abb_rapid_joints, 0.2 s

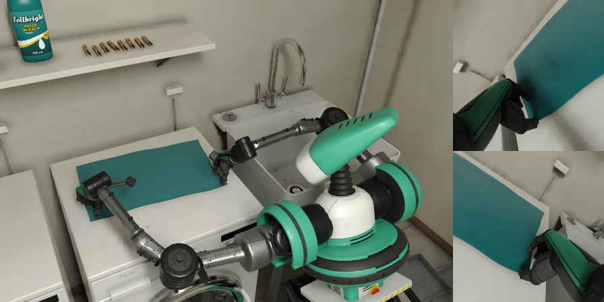R joints 135 -6 -93 87 74 -85 101, 517 197 25, 3 13 -99, 100 -8 2, 24, tips 15 19 125, 15 74 125, 6 43 74, -10 40 67, -21 39 60. L joints -25 91 63 74 92 -68 -22, 553 631 22, 3 14 -99, -100 7 -2, 25, tips 15 -19 125, 15 -74 125, 6 -43 74, -10 -40 67, -21 -39 60. Torso joints 76. Camera -478 749 996, 69 -40 -60, -48 -88 3
T_ROB_R: MoveAbsJ [134.6,-5.6,-93.1,86.6,73.8,-84.6,101.0], vmax, fine, tool0;
T_ROB_R: g_MoveTo 24.3;
T_ROB_R: Set_thumb [15.1,19.4,124.7];
T_ROB_R: Set_index [15.1,74.1,125.4];
T_ROB_R: Set_middle [6.1,43.4,74.5];
T_ROB_R: Set_ring [-9.7,40.0,66.6];
T_ROB_R: Set_little [-20.8,39.2,59.7];
T_ROB_L: MoveAbsJ [-24.5,91.1,63.1,74.1,92.1,-67.8,-22.3], vmax, fine, tool0;
T_ROB_L: g_MoveTo 24.6;
T_ROB_L: Set_thumb [15.1,-19.1,124.7];
T_ROB_L: Set_index [15.1,-74.1,125.4];
T_ROB_L: Set_middle [6.1,-43.3,74.4];
T_ROB_L: Set_ring [-9.9,-40.0,66.6];
T_ROB_L: Set_little [-20.9,-39.2,59.6];
Set_torso [76.5];

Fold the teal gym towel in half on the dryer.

T_ROB_R: MoveAbsJ [134.1,-5.6,-93.6,87.1,73.0,-84.1,101.6], vmax, fine, tool0;
T_ROB_R: g_MoveTo 24.7;
T_ROB_R: Set_thumb [15.2,19.2,124.7];
T_ROB_R: Set_index [14.6,74.5,125.5];
T_ROB_R: Set_middle [6.0,43.2,74.8];
T_ROB_R: Set_ring [-9.8,40.0,66.7];
T_ROB_R: Set_little [-20.5,39.2,59.7];
T_ROB_L: MoveAbsJ [-24.8,90.6,62.7,74.8,92.1,-67.1,-22.2], vmax, fine, tool0;
T_ROB_L: g_MoveTo 25.0;
T_ROB_L: Set_thumb [15.2,-18.9,124.7];
T_ROB_L: Set_index [14.5,-74.5,125.5];
T_ROB_L: Set_middle [6.0,-43.2,74.8];
T_ROB_L: Set_ring [-10.7,-40.1,66.1];
T_ROB_L: Set_little [-20.5,-39.2,59.7];
